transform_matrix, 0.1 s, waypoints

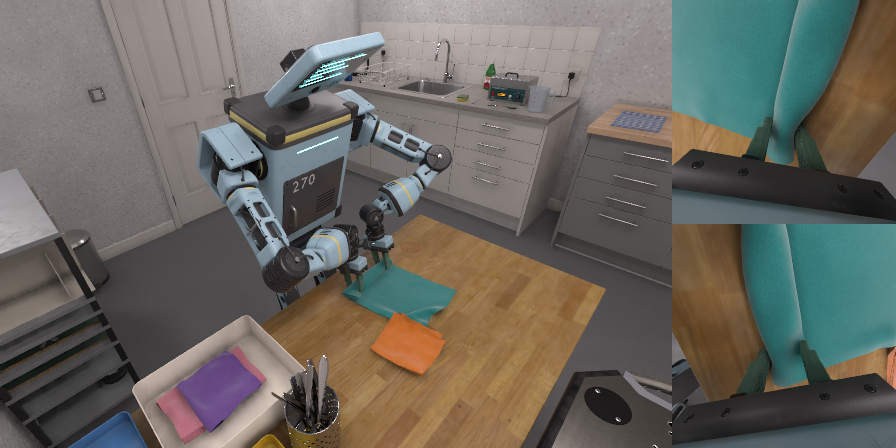R 264 -2 768, 19 2 -98, 98 8 19, 42. L 263 153 769, 26 2 -97, -96 -8 -26, 32. Base. Camera 917 -710 1651, -61 58 -54, 71 70 -4
right matrix: -0.086 0.978 0.189 0.264 0.996 0.084 0.017 -0.002 0.001 0.190 -0.982 0.768; gripper: 0.042
left matrix: 0.082 -0.963 0.256 0.263 -0.997 -0.078 0.025 0.153 -0.004 -0.257 -0.966 0.769; gripper: 0.032
base: 0.000 0.000 0.000

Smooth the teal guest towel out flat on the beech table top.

right matrix: -0.085 0.978 0.191 0.269 0.996 0.082 0.021 -0.001 0.005 0.192 -0.981 0.768; gripper: 0.038
left matrix: 0.083 -0.961 0.265 0.267 -0.997 -0.079 0.027 0.153 -0.005 -0.267 -0.964 0.769; gripper: 0.026
